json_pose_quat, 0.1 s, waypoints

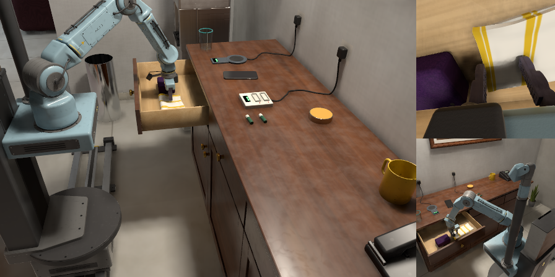R 504 333 27, 0 0 -100, -1 -100 0, 44. Base. Camera 386 -1180 815, 16 80 -57, 98 -19 1
{"arm": {"position": [0.504, 0.333, 0.027], "rotation": [0.001, 1.000, -0.003, 0.001], "gripper": 0.044}, "base": [0.000, 0.000, 0.000]}

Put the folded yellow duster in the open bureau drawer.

{"arm": {"position": [0.494, 0.335, 0.077], "rotation": [-0.003, 1.000, -0.003, 0.003]}, "base": [0.000, -0.001, 0.000]}
